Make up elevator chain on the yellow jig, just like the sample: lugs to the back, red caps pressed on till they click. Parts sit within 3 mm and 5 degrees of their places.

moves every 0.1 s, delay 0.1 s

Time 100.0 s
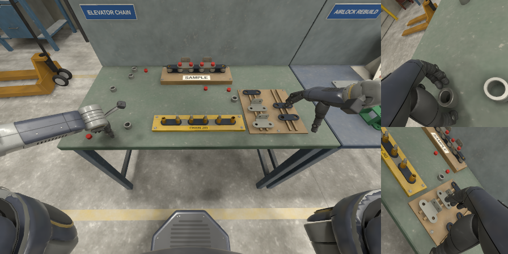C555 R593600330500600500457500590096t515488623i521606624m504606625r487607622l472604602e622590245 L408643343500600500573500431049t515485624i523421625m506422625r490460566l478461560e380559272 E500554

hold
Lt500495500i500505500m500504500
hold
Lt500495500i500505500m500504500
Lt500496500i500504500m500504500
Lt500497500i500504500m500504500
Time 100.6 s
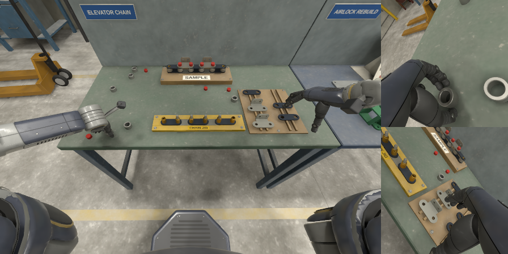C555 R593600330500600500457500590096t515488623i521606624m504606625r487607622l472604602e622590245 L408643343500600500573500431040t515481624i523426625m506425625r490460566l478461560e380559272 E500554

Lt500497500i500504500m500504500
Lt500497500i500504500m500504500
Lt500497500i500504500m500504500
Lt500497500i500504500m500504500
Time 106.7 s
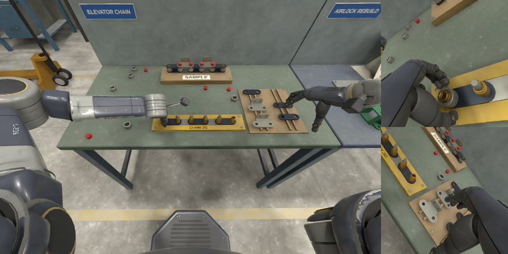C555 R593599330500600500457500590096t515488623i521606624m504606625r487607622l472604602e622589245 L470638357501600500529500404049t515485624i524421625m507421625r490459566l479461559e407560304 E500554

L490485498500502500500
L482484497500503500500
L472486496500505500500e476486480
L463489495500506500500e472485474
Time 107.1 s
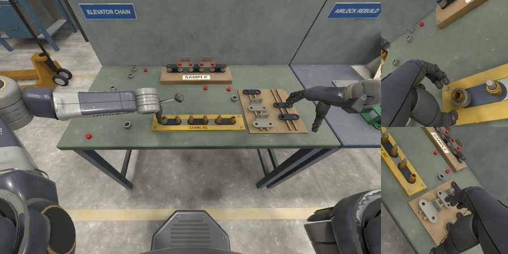C555 R593599330500600500457500590096t515488623i521606624m504606625r487607622l472604602e622589245 L465631356501600500526500403049t515485624i524421625m507421625r490459566l479461560e402557301 E500554

L456493495500507500500e467488466
L454497495500508500500e470490464
L454500494499509500500e473492463
L455500494500508500500e477491464
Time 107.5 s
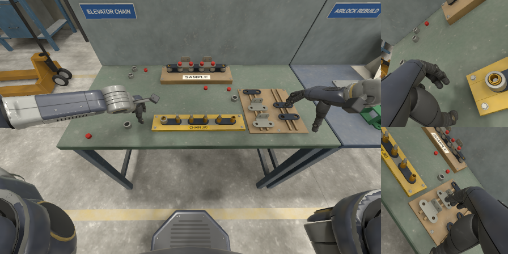C555 R593599330500600500457500590096t515488623i521606624m504606625r487607622l472604602e623589245 L446629354501600500514500401049t515485624i524421625m507421625r490459566l479461560e389551287 E500554

L461502495500507500500
L468503496500506500500
L478504498
L487504498500502500500
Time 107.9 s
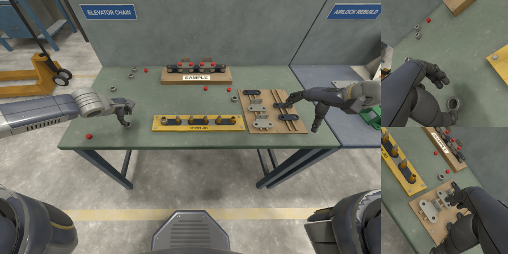C555 R593600330500600500457500590096t515488623i521606624m504606625r487607622l472604602e622590245 L430631353501600500504500400049t515485624i524421625m507421625r490459566l479461560e382548274 E500554

L495503498
L498501499
hold
hold
hold
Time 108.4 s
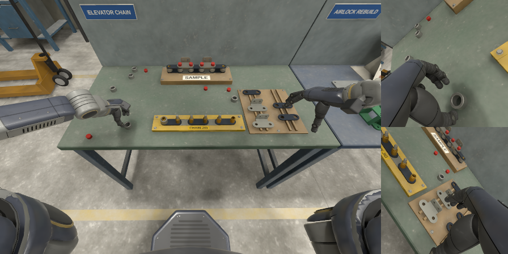C555 R593600330500600500457500590096t515488623i521606624m504606625r487607622l472604602e622590245 L428632353500600500503500400049t515485624i524421625m507421625r490459566l479461560e380549271 E500554

hold
L500506499
L500513500
L500519500e500514504
L499521500e501514505
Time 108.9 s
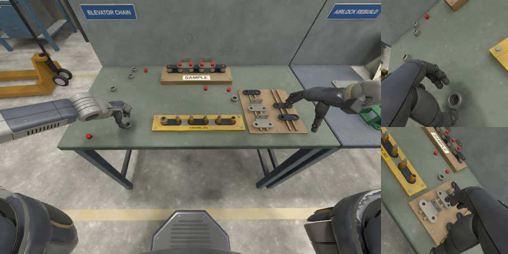C555 R593599330500600500457500590096t515488623i521606624m504606625r487607622l472604602e622590245 L428637353500600500503500400049t515485624i524421625m507421625r490459566l479461560e380553272 E500554

L500518499
L500512499
L500507499
hold
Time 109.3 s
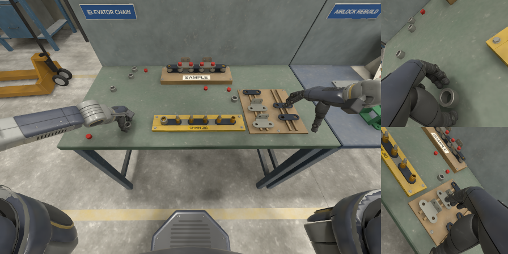C555 R593599330500600500457500590096t515488623i521606624m504606625r487607622l472604602e622590245 L428643353501600500503500400049t515485624i524421625m507421625r490459566l479461560e381557273 E500554

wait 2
Lt500495500i500505500m500504500
hold
Lt500495500
Lt500496500i500505500m500504501
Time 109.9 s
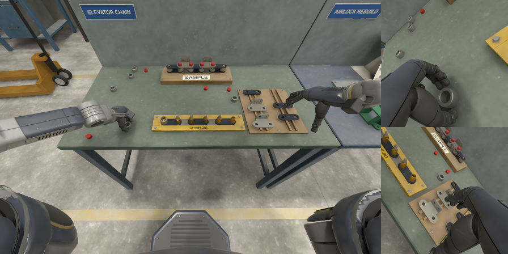C555 R593599330500600500457500590096t515488623i521606624m504606625r487607622l472604602e622590245 L428643353500600500503500400043t515482624i524425625m507424625r490459566l479461560e380557273 E500554

Lt500497500m500504501
Lt500497500i500504500m500504500
Lt500497500i500504500m500505500
Lt500497500i500504500m500505500
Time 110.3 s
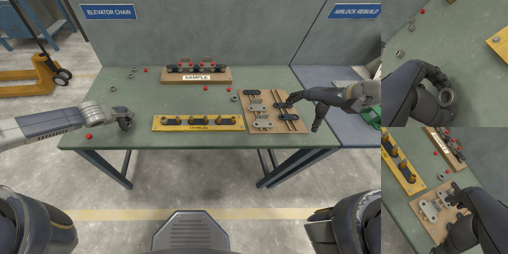C555 R593599330500600500457500590096t515488623i521606624m504606625r487607622l472604602e622590245 L428643353500600500503500400033t515478624i524430625m507429625r490459566l479461560e380557273 E500554

Lt500496500i500504500m500505500
Lt500501500i500499500m500505500
Lt500496499i499502499m500502499
Lt501486496i499507498m499506497r500500497l500499498
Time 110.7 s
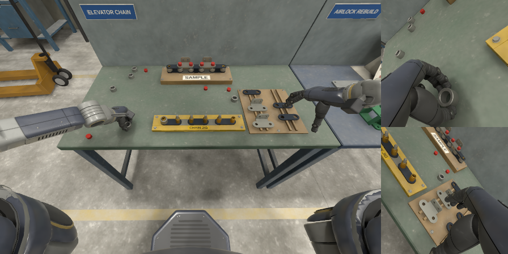C555 R593599330500600500457500590096t515488623i521606624m504606625r487607622l472604602e622590245 L428643353500600500503500400030t515478624i524432625m507434626r490459566l479461560e380557273 E500554

Lt502480495i499509498m499507497l501500497
Lt501485497i499507499m500506498r500500497l501500497
L500496499t501483496i499508498m500507497r500500497l501500497
L500490499i499509498m500508497r500500497
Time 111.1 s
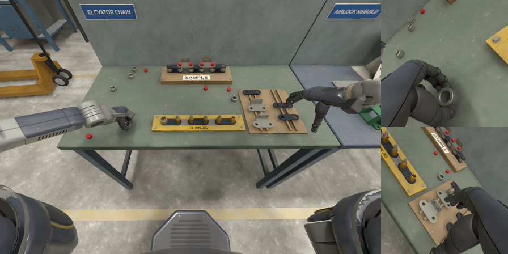C555 R593599330500600500457500590096t515488623i521606624m504606625r487607622l472604602e622590245 L428643353501600500503500400027t515475624i524433625m506434625r490459563l479461557e380557273 E500554

L502482499t501482495i499511497m500510496r500500497l500500498
L505474499t501481495m500510497r500500497l500500498e503480502
L511470500t502480494i498511497l500500498e505478505
L519470501t502477493i498512497m499511496r500499497l500499498e507481508
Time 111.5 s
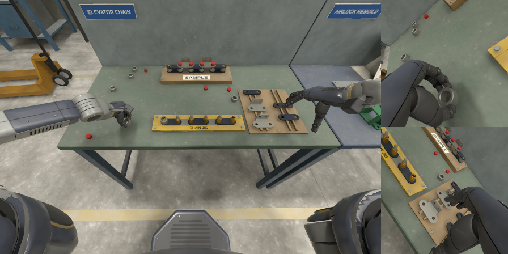C555 R593599330500600500457500590096t515488623i521606624m504606625r487607622l472604602e623590245 L429634353500600500503500400026t515475624i524434625m507434625r490460559l479461554e381552273 E500554

L528474502t502475492i498513496m499512495l500499498e510488515
L536479502e513491521
L542484502r499499499l500499499e518495528
L547490502e523499533
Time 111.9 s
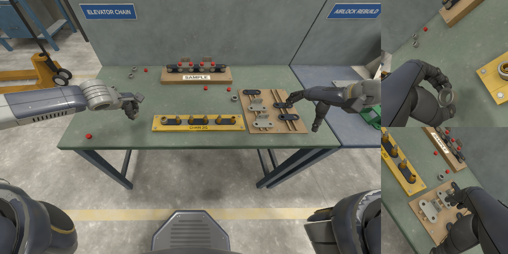C555 R593599330500600500457500590096t515488623i521606624m504606625r487607622l472604602e623589245 L445623354500600500503500400025t515474624i524434625m506434625r490459557l479459552e387545282 E500554

L550494503e527503536
L550498503r500499499l500499500e529505535
L549500503e532508534
L548501502e535507532
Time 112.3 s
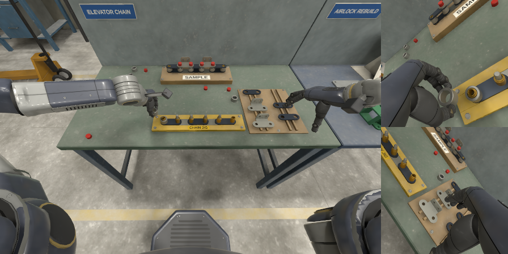C555 R593599330500600500457500590096t515488623i521606624m504606625r487607622l472604602e622589245 L467622356500600499503499400025t515474624i524434625m506434625r490457556l478458551e399547297 E500554

L544501502e536505528
L537503502
L528504501
L517505500
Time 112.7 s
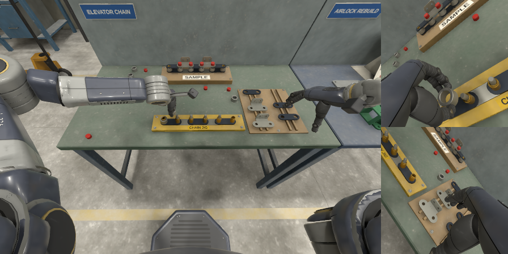C555 R593599330500600500457500590096t515488623i521606624m504606625r487607622l472604602e622589244 L484624357500600499503499400025t515474624i524434625m506434625r490457556l478458551e412550307 E500554

L508504499501500500500
hold
L499500499
hold
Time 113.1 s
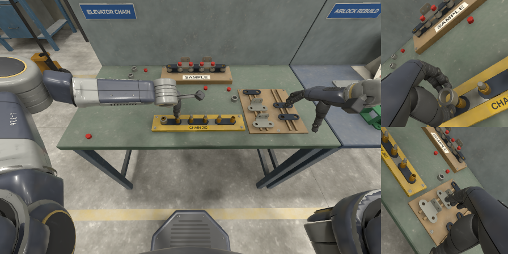C555 R593599330500600500457500590096t515488623i521606624m504606625r487607622l472604602e622589245 L486625357500600500503500400025t515474624i524434625m506434625r490457556l478458551e414551308 E500554

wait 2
L499500498500500499500
L499500498501500498500
L499500498
L498501498501500499500
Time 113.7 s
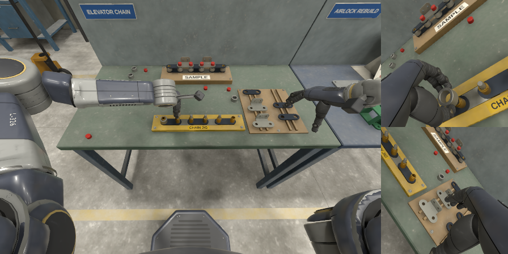C555 R593599330500600500457500590096t515488623i521606624m504606625r487607622l472604602e622589245 L486625357501600501503501400025t515474624i524434625m506434625r490457556l478458551e413551308 E500554

L499504498
L499508499
L499514499e502508502
L499518499e502509502
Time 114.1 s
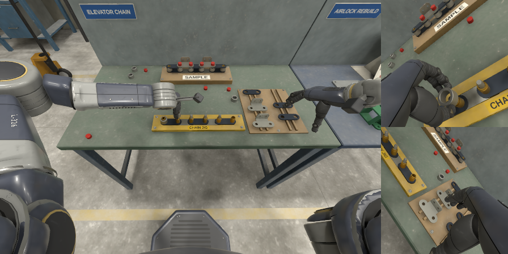C555 R593599330500600500457500590096t515488623i521606624m504606625r487607622l472604602e622589245 L486628357502600501503501400025t515474624i524434625m506434625r490457556l478458551e413554308 E500554

L499518499e502509502
L500516499e503510502
L499512499e501508501
L499508499e502507501
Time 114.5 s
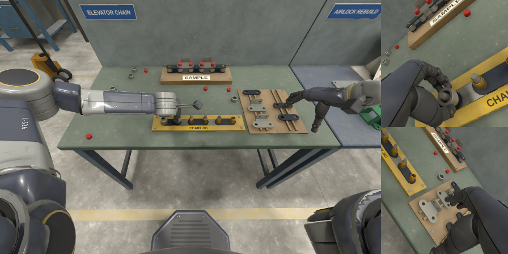C555 R593600330500600500457500590096t515488623i521606624m504606625r487607622l472604602e622590244 L486636357502600501503501400025t515474624i524434625m506434625r490457556l478458551e414557309 E500554

L499504499i497514496e502503501
hold
hold
hold
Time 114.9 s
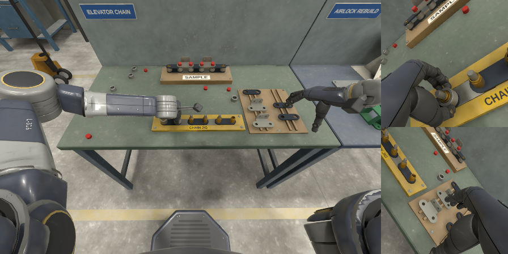C555 R593599330500600500457500590096t515488623i521606624m504606625r487607622l472604602e622589245 L486638357502600501503501400025t515474624i524434625m506434625r490457556l478458551e414559309 E500554

Lt501487497i499507498m500506498
Lt501500500i501500500m500501500
Lt500501500i500498500m500499500
Lt500502500i500497500m500497500
Lt500503500i499496500m500496500
Lt500507500i500492500m500491500r500501502l500501501
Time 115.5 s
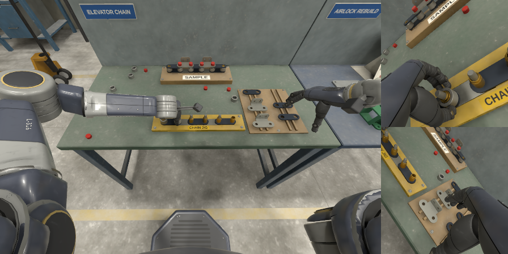C555 R593599330500600500457500590096t515488623i521606624m504606625r487607622l472604602e622589245 L486638357502600501503501400031t515477624i524431625m506432625r490457556l478458551e414559309 E500554

Lt500509500i500491500m500490500r500503503l501502505
Lt500506500r500502506l500501503
Ll501501505
Lr500500503l501501504
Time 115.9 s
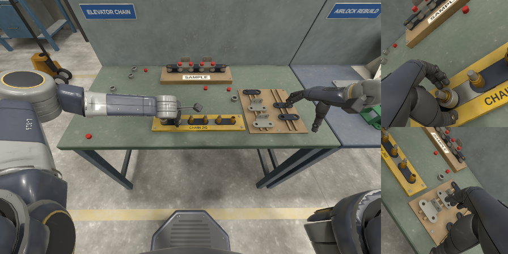C555 R593599330500600500457500590096t515488623i521606624m504606625r487607622l472604602e622589245 L486638357502600501503501400049t515485624i524422626m506421625r490460561l478460555e414559309 E500554

Lm501500500r500500502
Lr500500502l500501502
Lr500500502
Lr500500502l500500501
L499497499r500500502
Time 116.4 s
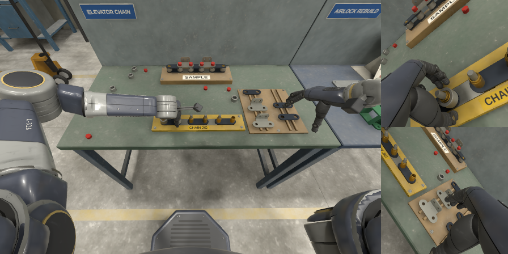C555 R593599330500600500457500590096t515488623i521606624m504606625r487607622l472604602e622589245 L486638357502600501503501400049t515485624i524422626m507421625r490460564l478461559e414559309 E500554

L499491499
L499483499
L499475499
L499467499e497481497
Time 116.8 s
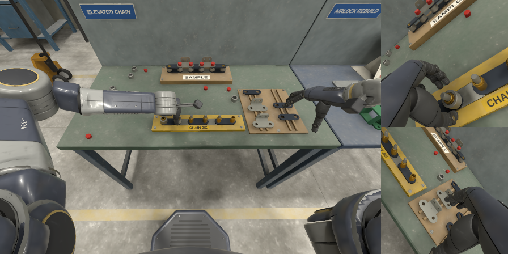C555 R593599330500600500457500590096t515488623i521606624m504606625r487607622l472604602e622589245 L486633357502600501503501400049t515485624i524422626m507421625r490460566l478461559e414557308 E500554

L499460499e498475496
L499456499e496473494
L500455499e496474493
L500458499e498479494
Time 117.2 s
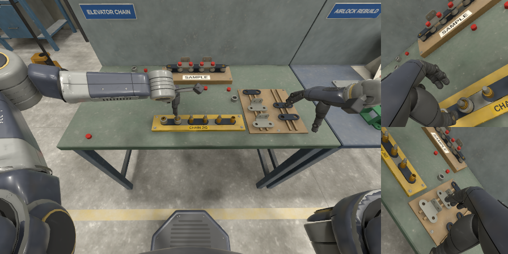C555 R593599330500600500457500590096t515488623i521606624m504606625r487607622l472604602e622589245 L486615357502600502503502400049t515485624i524422626m507421625r490460566l478461559e412547306 E500554

L500464499e499484495
L499473499e498486495
L498481499
L499488499
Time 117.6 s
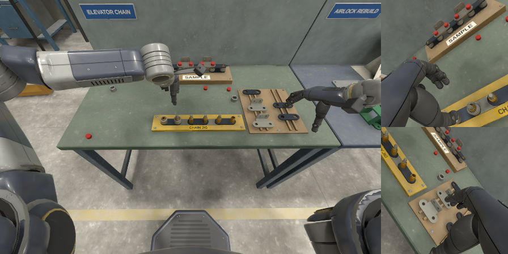C555 R593599330500600500457500590096t515488623i521606624m504606625r487607622l472604602e622589245 L486601357502600501503501400049t515485624i524422626m507421625r490460566l478461559e411538304 E500554

hold
hold
hold
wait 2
Le497511502
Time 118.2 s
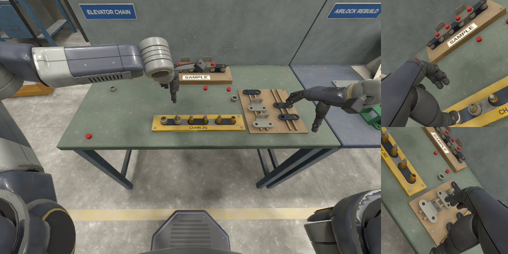C555 R593599330500600500457500590096t515488623i521606624m504606625r487607622l472604602e622589245 L486599357502600501503501400049t515485624i524422626m507421625r490460566l478461559e411537303 E500554

Le496520504
Le496521504
hold
hold
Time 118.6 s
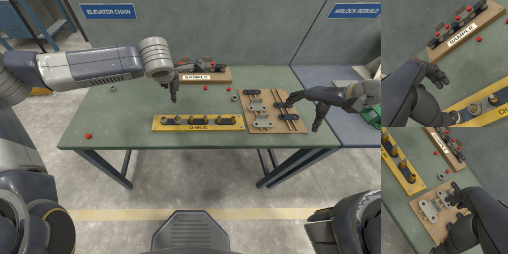C555 R593599330500600500457500590096t515488623i521606624m504606625r487607622l472604602e622589245 L486599357502600501503501400049t515485624i524422626m507421625r490460566l478461559e410543304 E500554

hold
B501501498
B505507489
B513517475
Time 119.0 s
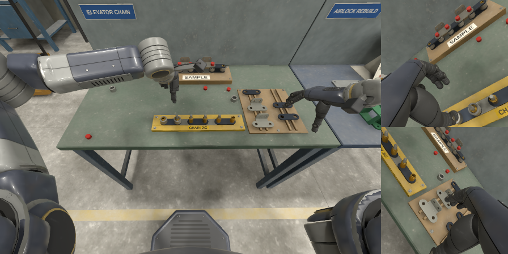C555 R593599330500600500457500590096t515488623i521606624m504606625r487607622l472604602e622589245 L486599357502600502503501400049t515485624i524422626m507421625r490460566l478461559e410544304 E500554

B522527460
B529535448
B535541439
B538545432
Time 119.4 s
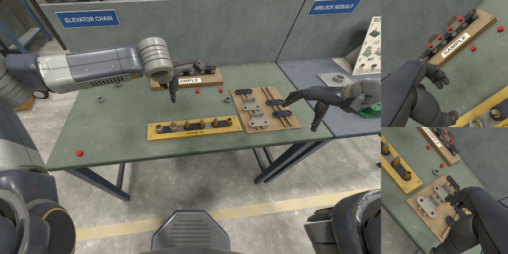C555 R592599331500600500457500590096t515488623i521606624m504606625r487607622l472604602e624589247 L486599357502600502503501400049t515485624i524422626m507421625r490460566l478461559e410544301 E500554

B539546429
L501499498500500500500 B538545431
B535541437
B530535446
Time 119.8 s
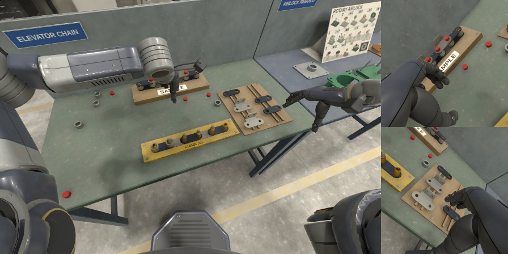C555 R593599330500600500457500590096t515488623i521606624m504606625r487607622l472604602e625589246 L486599357503600501503501400049t515485624i524422626m507421625r490460566l478461559e411544301 E500554

B524528457
L502498498 B516519471
B507509487
hold
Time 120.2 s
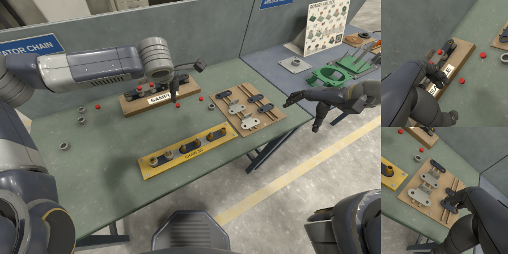C555 R593599329500600500457500590096t515488623i521606624m504606625r487607622l472604602e624589243 L487599356503600501503501400049t515485624i524422626m507421625r490460566l478461559e411544303 E500554

hold
hold
hold
hold
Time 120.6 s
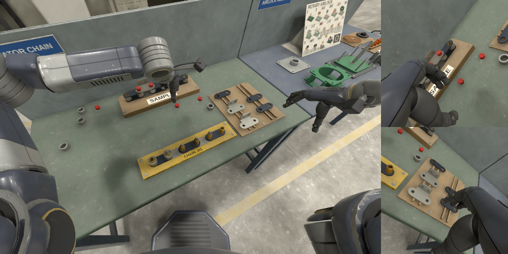C555 R593599330500600500457500590096t515488623i521606624m504606625r487607622l472604602e622589245 L486599357502600501503501400049t515485624i524422626m507421625r490460566l478461559e410544305 E500554

hold
hold
hold
L493499497500498500500
